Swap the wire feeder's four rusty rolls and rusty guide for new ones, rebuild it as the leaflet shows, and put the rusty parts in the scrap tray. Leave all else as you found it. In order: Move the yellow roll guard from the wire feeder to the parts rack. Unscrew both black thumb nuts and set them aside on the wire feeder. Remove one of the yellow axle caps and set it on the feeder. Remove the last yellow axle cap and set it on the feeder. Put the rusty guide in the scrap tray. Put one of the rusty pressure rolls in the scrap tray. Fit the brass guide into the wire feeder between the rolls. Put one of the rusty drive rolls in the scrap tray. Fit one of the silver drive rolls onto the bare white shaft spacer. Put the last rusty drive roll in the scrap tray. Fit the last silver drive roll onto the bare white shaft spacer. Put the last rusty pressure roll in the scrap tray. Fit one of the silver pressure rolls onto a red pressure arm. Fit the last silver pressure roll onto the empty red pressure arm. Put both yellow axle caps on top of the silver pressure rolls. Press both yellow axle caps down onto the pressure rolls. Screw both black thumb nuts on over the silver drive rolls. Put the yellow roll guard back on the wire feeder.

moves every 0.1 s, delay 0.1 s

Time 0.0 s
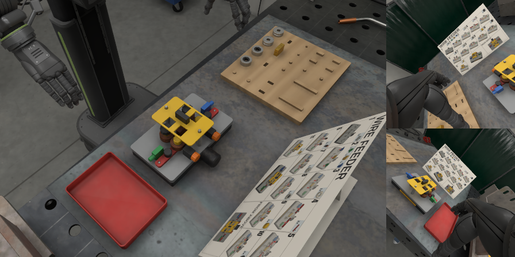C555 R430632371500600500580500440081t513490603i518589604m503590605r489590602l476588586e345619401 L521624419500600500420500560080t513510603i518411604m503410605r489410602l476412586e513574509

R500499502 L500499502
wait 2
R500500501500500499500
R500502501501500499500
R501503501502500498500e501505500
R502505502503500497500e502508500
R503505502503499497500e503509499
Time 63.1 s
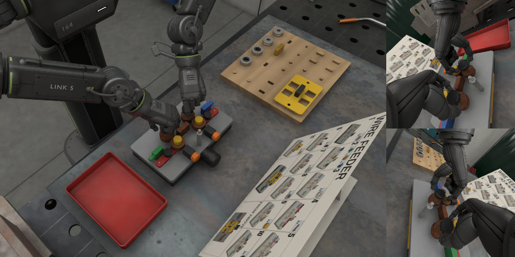C555 R484670370498600500600502493023t513515604i513564605m506536560r492533553l483533547e396593351 L498670386500600502499498600022t512485604i513437605m505463557r492467551l482467545e522589470

R501498500500549498500 L500498498498548500500r500500502e520549517
R501498500499551498500t500504500i500497500r499500502l500501502 L501499499499550501500t501496500i500503500m500500504r500499504l500500503e520567512
R501499501499558499500i500495500 L501500501500558501500t500495500i500504500
R500499501499562500500t500504500e546497520 L501499502499562502500i500504500
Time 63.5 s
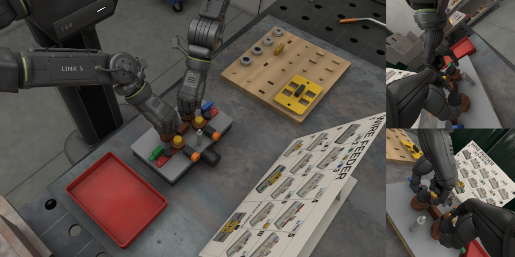C555 R484669370500600501580500441019t513517604i513562605m505536562r491533555l482533549e402595352 L499669386502600501552498586019t513483604i513439605m505464562r492466555l482467550e528606474

R499499501499555500500t500503500i500495500l500500501e546487526 L498499502499556503500t500496500i500504500
R499499501499541500500t500499500i500495500e539481527 L497499501498542503500t500497500i500499500
R499498501499524500500i500495500 L498499501499524501500t500497500i501500500
Rt501501500i500499500 Lt500496499i500506499m500500499
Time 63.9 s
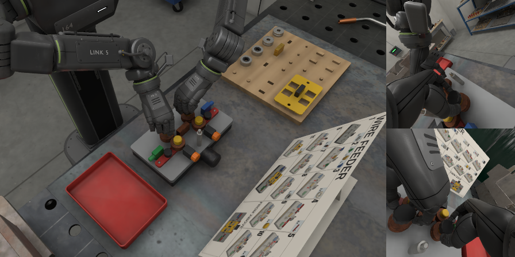C555 R484669370501600500541500409018t512516604i513558606m505536562r491533555l482533550e415590359 L498669386499600500588501548016t513480604i513439605m505464563r492466556l482467550e527616468

Rt501510499i501491498m500500499r500501499l500500499 Lt500488497i501514497m500500498r500500498l500500498
Rt502517497i502485496m500500497r500500497l500500498 L498499500t501481494i502521494m500500497
Ri502485495l501500498 L499499500500500500500t501480494i503520494m500500497r500500497l501500498
Rt501516496i502484495m501500497r500500498l501500498 Lt501480494i503520494m500500497l501499498
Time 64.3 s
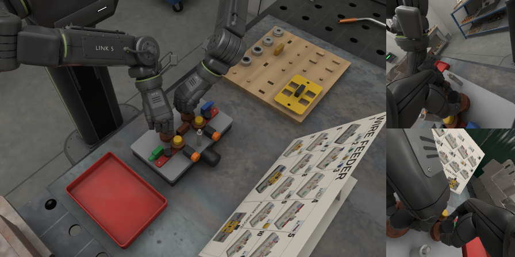C555 R484669370501600500538500407015t513519604i514557606m505536559r491534553l482533548e416589360 L498669386500600500589500545014t513479604i512441605m505463560r492466554l482467548e526616467

Rm501500497r500500498l501500498 Lm500500497r500500498
Rt501515497i501485496r500500498 Lr500500498l500500498
Rt501510498i500490497m500500497r500500498l500500498 Lm500500497r500500498l500500498
R499499500500498500500r500500498l500500498 L499499501500497500500
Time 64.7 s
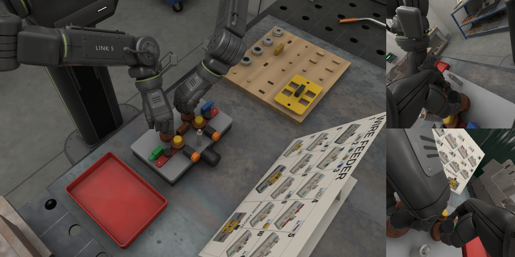C555 R484669370501600500538500407015t512519605i513557605m506536556r491533551l482533546e416589360 L498669386499600500589501545013t513479604i512441605m506463556r492466551l482467546e526616467

R499499500500490500500m500500497r500500498 L499499501500489500500m500500498r500500498l500500498
R498499500500477500500r500501498l500501498 L499499501500477499500m500500498r500500498
R498499500500458500500m500501499r500501498e470499485 L499499500500458499500e506478521
R499499500500443500500t499513497i502487497m500501499 L499498500500444499500m500499498r499499498l500499499
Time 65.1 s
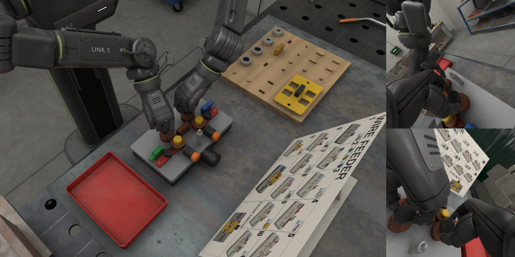C555 R484669370500600500556500417016t514518605i512557605m506536553r492534549l482534544e411589358 L498669386500600500578500563013t513478604i512441605m506463554r492466549l482467544e528614471

R498498500500438500500t499515496i503485496r500501499l500501499e457508479 L499498500499438500500
R498498500500439499500t499517496i503483495m500501499 L499498501499440501500e494454506
R498498500500443499500t499519495i503480493r500501499 L499498501499445501500e496476501
R498498500500447499500t499520494i503477492r500501499e482499495 L499498501499449501500e499497497
